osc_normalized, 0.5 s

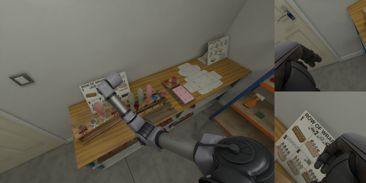R 660 -261 348, -2 0 -100, 99 -14 -2, 23, tips 15 28 124, 22 66 126, 5 65 125, -11 40 66, -27 38 59. L 476 359 253, 0 0 -100, -100 0 0, 96, tips 15 12 123, 26 -105 124, 5 -106 125, -16 -106 122, -40 -102 103. Base. Head -48 52. Camera 210 -56 944, 41 -46 -79, -74 -67 0

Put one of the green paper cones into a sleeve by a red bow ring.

[-0.272, -0.598, 0.002, 0.005, -0.010, -0.061, 0.52, 0.000, 0.000, 0.000, 0.000, 0.000, 0.000, 0.000, 0.000, 0.000, 0.000, 0.000, 0.000, 0.000, 0.000, 0.000, 0.000, 0.000, 0.000, 0.000, 0.000, 0.000, -1.00, 0.000, 0.000, 0.000, 0.000, 0.000, 0.000, 0.000, 0.000, 0.000, 0.000, 0.000, 0.000, 0.000, 0.000, 0.000, 0.000, 0.000, 0.000, 0.000, 0.000]
